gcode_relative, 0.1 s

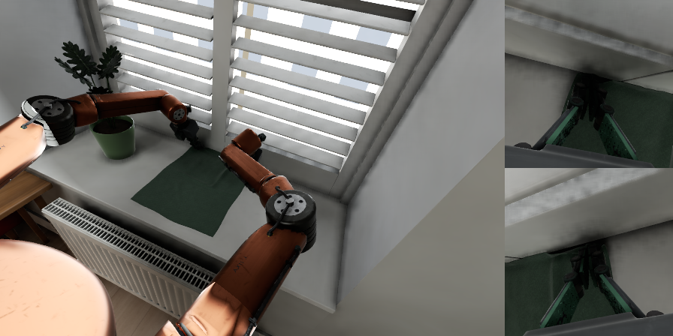R 1001 -94 32, 55 10 -83, 3 -99 -11, 3. L 1004 173 33, 47 -4 -88, -2 -100 4, 2. Camera 248 -325 693, 73 21 -65, 38 -92 13

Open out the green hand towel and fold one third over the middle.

T1 G91 G1 X-7.4 Y0.6 Z9.1 A-0.2 B1.8 C0.0 S6.0
T2 G91 G1 X-7.3 Y0.1 Z9.5 A0.1 B1.3 C0.0 S5.1
